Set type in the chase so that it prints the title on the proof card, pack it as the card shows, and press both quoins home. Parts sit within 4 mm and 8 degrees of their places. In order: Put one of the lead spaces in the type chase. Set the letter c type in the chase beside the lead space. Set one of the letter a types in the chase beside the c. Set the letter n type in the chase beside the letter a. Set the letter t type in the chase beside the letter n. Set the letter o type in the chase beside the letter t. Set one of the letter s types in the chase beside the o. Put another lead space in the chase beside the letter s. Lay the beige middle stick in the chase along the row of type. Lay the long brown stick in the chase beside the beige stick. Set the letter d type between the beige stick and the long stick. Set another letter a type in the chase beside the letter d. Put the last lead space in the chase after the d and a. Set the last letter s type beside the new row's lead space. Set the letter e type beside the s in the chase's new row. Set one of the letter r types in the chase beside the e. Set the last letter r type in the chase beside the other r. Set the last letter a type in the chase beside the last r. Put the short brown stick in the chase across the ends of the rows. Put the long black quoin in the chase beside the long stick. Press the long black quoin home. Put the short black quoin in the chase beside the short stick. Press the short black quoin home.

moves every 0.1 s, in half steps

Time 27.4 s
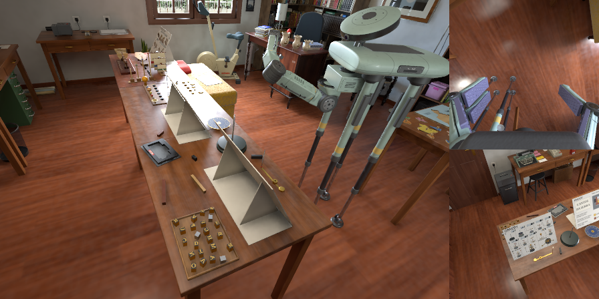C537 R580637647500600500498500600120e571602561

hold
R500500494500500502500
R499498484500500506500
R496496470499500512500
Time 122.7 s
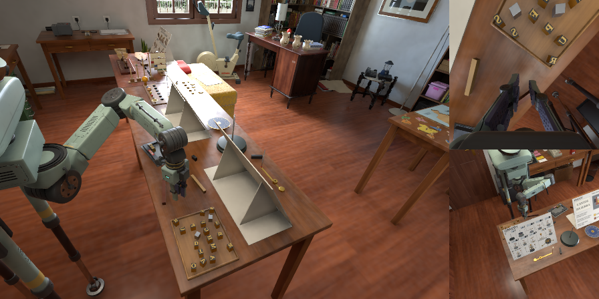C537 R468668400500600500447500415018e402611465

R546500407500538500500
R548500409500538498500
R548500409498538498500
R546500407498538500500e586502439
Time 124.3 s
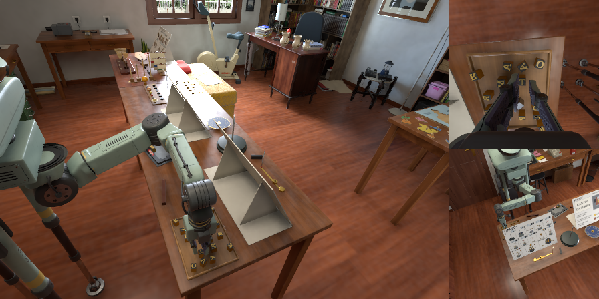C537 R491676355500600500407500464018e448618433

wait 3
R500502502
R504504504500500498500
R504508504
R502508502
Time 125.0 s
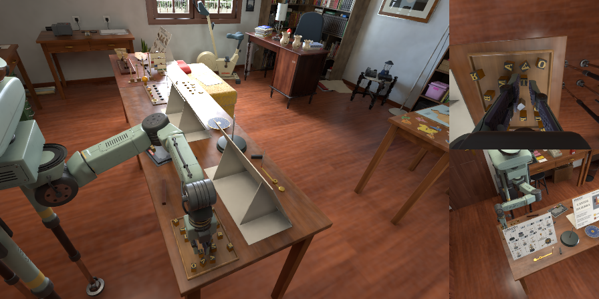C537 R492677355501600500407500464018e448619434

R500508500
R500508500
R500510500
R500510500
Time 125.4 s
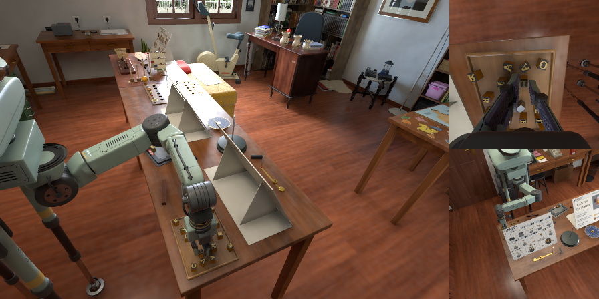C537 R492678355501600500407501464018e448620434

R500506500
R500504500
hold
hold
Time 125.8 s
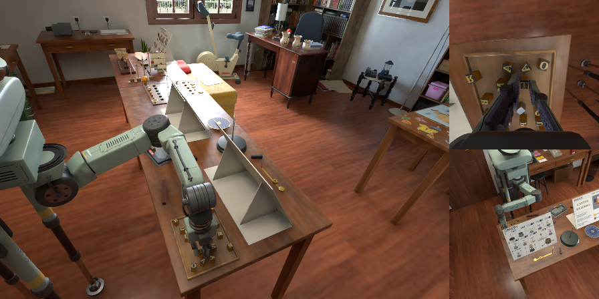C537 R492679355501600500407501464018e448620434

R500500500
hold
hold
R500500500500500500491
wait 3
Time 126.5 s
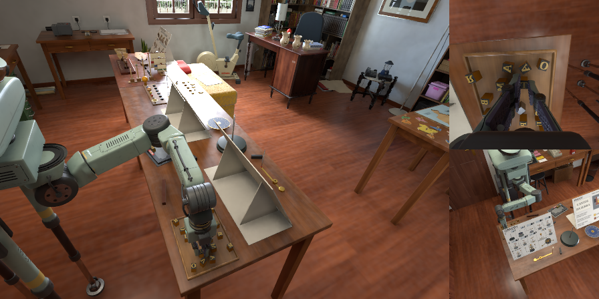C537 R492679355501600500407501464014e448620434

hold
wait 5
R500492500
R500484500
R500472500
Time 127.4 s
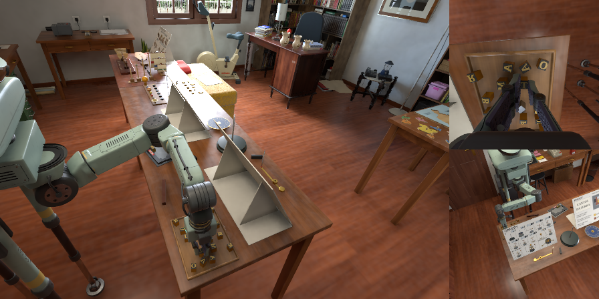C537 R492678355501600500407501464013e448620434

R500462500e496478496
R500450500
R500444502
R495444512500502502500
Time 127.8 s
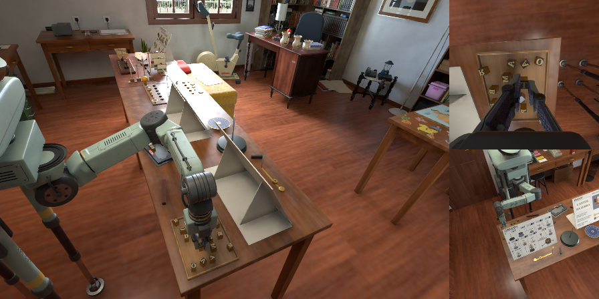C537 R492668355501600500407501464013e447615433

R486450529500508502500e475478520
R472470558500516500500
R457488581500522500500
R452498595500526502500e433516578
